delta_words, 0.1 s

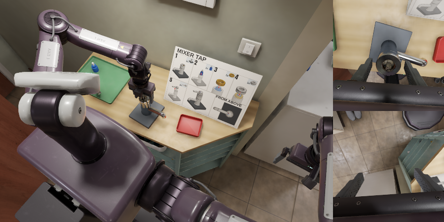R 398 726 180, 0 100 0, -84 0 55, 110. L -126 902 568, -1 100 0, 92 1 -40, 69. Base. Camera 1052, -2 88 48, 100 2 0

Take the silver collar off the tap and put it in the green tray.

R right 0 tipaway 0 L down 3 tipaway 0 B500500500
